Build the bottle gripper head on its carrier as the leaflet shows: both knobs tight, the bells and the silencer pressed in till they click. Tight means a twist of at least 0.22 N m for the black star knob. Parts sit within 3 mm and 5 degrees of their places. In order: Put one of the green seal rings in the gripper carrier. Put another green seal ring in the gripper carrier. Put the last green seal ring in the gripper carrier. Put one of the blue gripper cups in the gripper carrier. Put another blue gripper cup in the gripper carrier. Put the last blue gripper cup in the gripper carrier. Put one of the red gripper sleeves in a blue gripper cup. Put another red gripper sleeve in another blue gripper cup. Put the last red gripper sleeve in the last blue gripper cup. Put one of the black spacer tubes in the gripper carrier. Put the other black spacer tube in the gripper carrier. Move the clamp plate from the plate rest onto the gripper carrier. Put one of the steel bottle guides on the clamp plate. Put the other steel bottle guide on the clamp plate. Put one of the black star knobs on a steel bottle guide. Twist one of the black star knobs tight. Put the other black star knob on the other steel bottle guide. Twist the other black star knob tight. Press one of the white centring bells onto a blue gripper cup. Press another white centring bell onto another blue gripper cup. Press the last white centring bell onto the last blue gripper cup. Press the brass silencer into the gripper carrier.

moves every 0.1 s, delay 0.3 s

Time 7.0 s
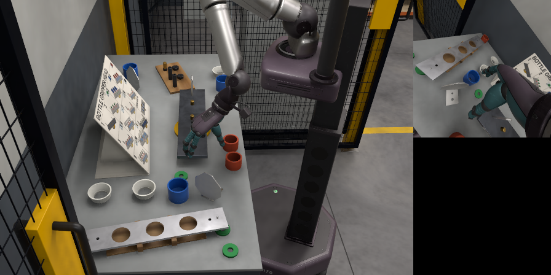C540 R501719490501600500410501457096t515488623i523606624m506606625r490540566l479539560e501607567

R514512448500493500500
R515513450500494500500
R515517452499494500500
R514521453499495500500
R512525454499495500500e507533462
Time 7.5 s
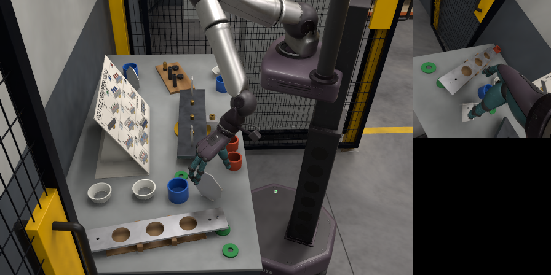C540 R506724467501600501414501448096t515488623i523606624m506606625r490540566l479539560e500615549

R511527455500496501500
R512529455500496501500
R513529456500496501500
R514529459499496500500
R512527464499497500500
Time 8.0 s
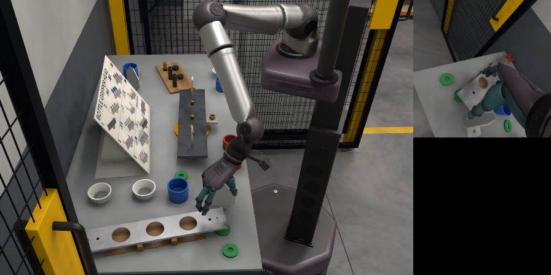C540 R511734447501600501419501442096t515488623i523606624m506606625r490540566l479539560e503627532

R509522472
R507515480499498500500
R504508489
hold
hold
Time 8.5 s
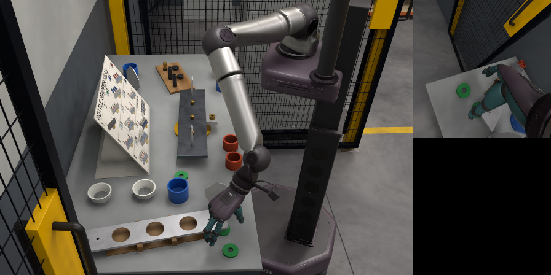C540 R515745431501600501421501438096t515488623i523606624m506606625r490540566l479539560e510639518

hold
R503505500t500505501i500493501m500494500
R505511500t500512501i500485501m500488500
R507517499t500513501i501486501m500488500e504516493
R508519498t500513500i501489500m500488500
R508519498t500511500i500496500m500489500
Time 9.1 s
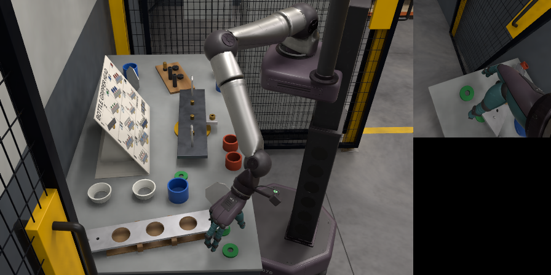C540 R516747429501600500422500437096t515489623i523603625m506605625r490540566l479539560e512642516

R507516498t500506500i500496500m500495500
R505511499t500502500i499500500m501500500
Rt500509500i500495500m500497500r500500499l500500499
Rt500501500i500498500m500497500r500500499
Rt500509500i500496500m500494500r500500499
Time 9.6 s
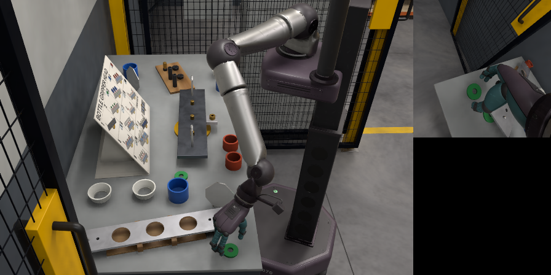C540 R519755428501600500422501437064t515508624i524587626m506586625r490540566l479539560e514648513

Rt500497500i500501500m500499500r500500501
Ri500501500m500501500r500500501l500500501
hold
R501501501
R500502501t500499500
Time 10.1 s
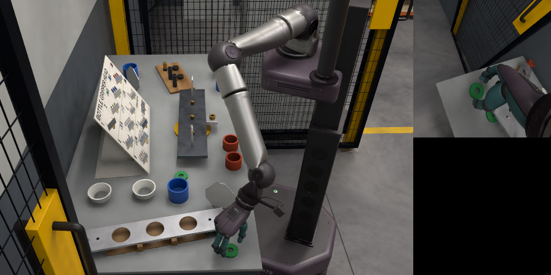C540 R519756428501600500422500437056t515513625i524584626m506583625r490540566l479539559e514649512

R500503501
R500503500
R501503500
R501503500
R501503501
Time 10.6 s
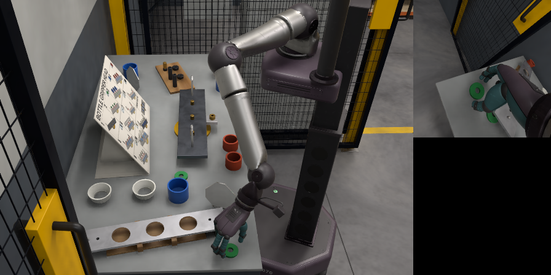C540 R519757428501600500422500437060t515510624i524585626m506584625r490540566l479539560e515650512

R501502501
R501502501
R501502501
R501503501
R500503501
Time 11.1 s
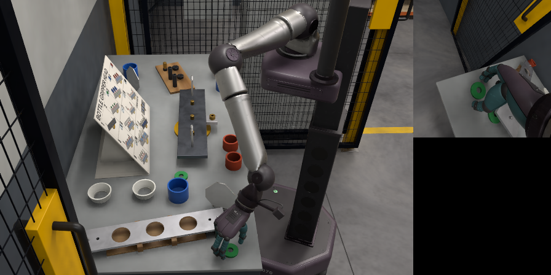C540 R519759428501600500422500437060t515510624i524585626m506584625r490540566l479539560e515651512

R500504500
R500504500
R501504501
R501499501
hold
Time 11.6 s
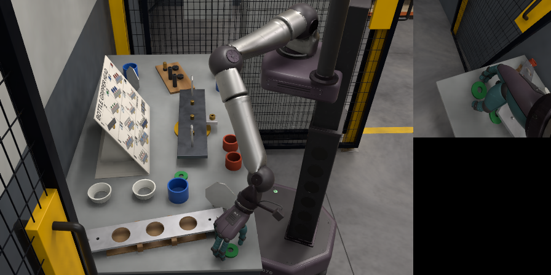C540 R519760428501600500422500438060t515510624i524585626m506584625r490540566l479539560e515652512

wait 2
Rm501501500
hold
Rt500505500i500496500m500495500
hold
Ri500496500
Rt500504500i500495500m500495500
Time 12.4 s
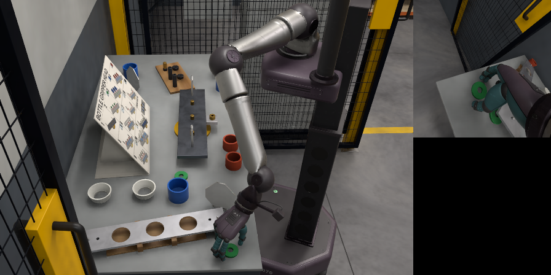C540 R519760428501600500422500437060t515510624i524585626m507585625r490540566l479539560e515652512

Rt500504500i500495500m500495500
Rt500504500i500495500m500495500
Rt500504500i500494500m500495500
Rt500499500i500494500m501500500
R501500501i500497500m500501500
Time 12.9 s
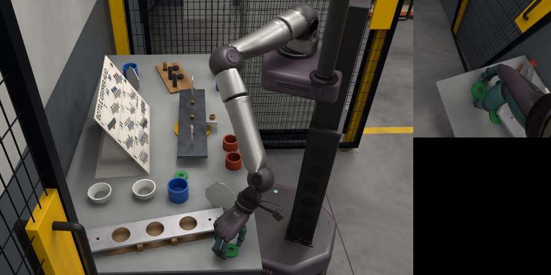C540 R519760428501600500422500437045t515517625i524577626m506576625r490540566l479539560e515652512

Rt500505499m500498499r500500499l500500499
Rt501511499i500497499m499495499r500500497l501500497
Rt501513498i499496499m500494499
Ri499495499r500500497l501501497
Ri499494499r500500497l501500497
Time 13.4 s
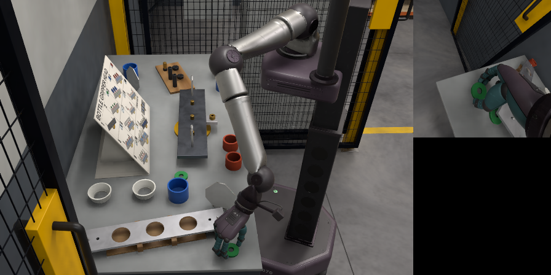C540 R519760428501600500422500437042t515517624i524573626m506575625r490540566l478539559e515652512

Rm500494499r500500497l500500498
Rr500500497l500500498
hold
Rr500500497l500501498
hold
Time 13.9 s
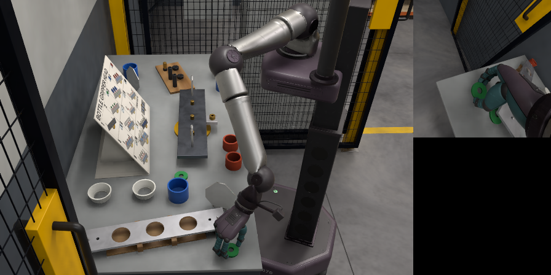C540 R519760428501600500422500437040t515518624i524573626m507574625r490540561l479539555e515652512

hold
Rr499501498l500501498
hold
hold
Rr500502499l500501499
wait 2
R501498501
R501496500
R501493500
R501490500
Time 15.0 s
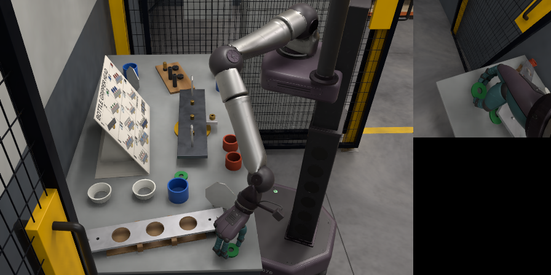C540 R519760428501600500422500437040t515518624i524573626m507574625r490543556l478542550e515652512

R501488501
R501488501
R500489501
R500490500
hold
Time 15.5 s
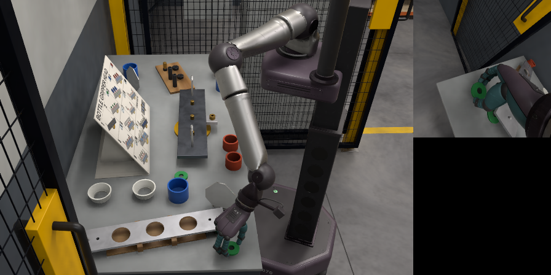C540 R519757428501600500422500437040t515518624i523573626m507574625r490543556l478542550e515650512

hold
hold
hold
R500492502
R499483503
R498471506500501500500
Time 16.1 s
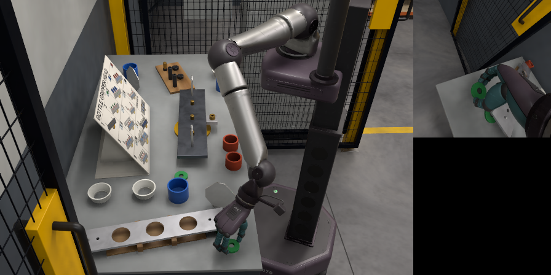C540 R519754427501600500422500437040t515518624i523573626m507574625r490543556l478542550e514648512

R497463509500502500500
R497455511
R497450514500502500500e491466517
R496452520500503500500
R494459529501505500500
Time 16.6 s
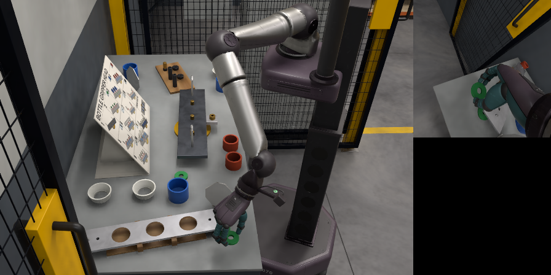C540 R518745429501600500421500439040t515518624i523573626m507574625r490543556l478542550e513641515

R492469539501506500500
R489477547501507500500
R487483552500507500500
R484485554500508500500e486479538
R484485555500508500500
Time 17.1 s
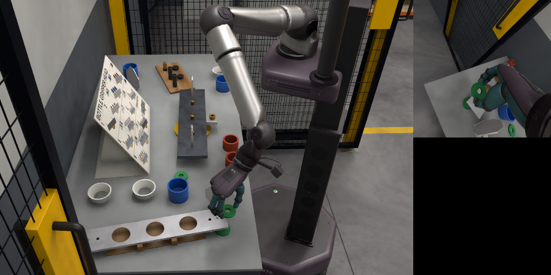C540 R516727440500600500418500443040t515518624i523573626m507574625r490543556l478542550e508626524

R485485555501508500500
R486485556501508500500
R486485556501508500500
R487486556500508500500e498479544
R488487556500508500500
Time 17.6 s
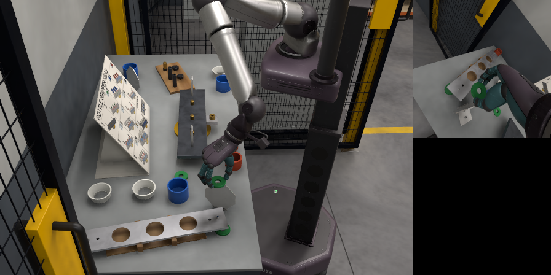C540 R509721463500600500412500453040t515518624i523573626m507574625r490543556l478542550e503616540

R489490557500508500500
R489492558501509500500
R489495559501509500500e504485543
R488497559501509500500
R488498558500509500500
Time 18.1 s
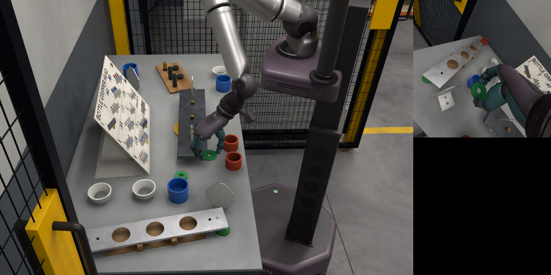C540 R503716487500600499407500464040t515518624i523573626m507573625r490543556l478542550e502606559

R488498558500509500500
R489497557500509500500e513488543
R488497557501509500500
R488498556501509500500
R488499555500509500500t499510499i500495499m500494498
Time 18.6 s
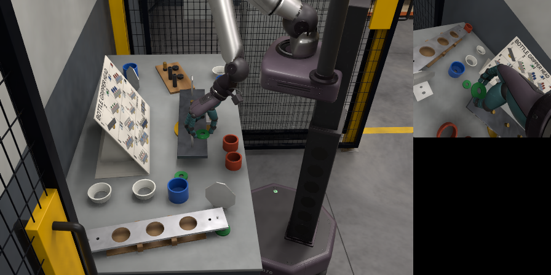C540 R497715511500600500403500477040t515518624i523573626m507573625r490543556l478542550e505600578

R489500554500509500500
R489502554500509500500e519495537
R491509547500508500500
R492518539500506500500t501511498
R495532526500504500500
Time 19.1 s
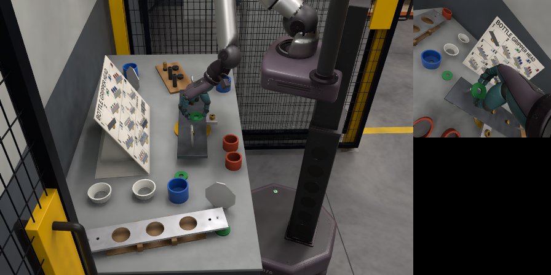C540 R491714535500600500401500490040t514518625i524572625m507573625r490543556l478542550e512595595

R497542516
R499546508e474552510
R499543505
R501536502t501506499i500496499m500497500
R502528501i500496500
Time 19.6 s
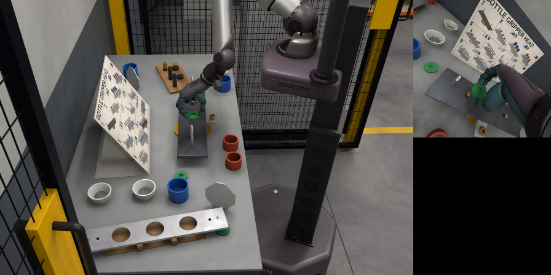C540 R488726548501600500400501497034t515522624i524570625m507571624r490543556l478542550e512602606

R501492500t500499502i500498501m500498502r500498510l501497509
Ri500499501m500498501
Rt499500502i500497501m500497501
Rt500504500i500496500m500495500
Rt500505500i500495500
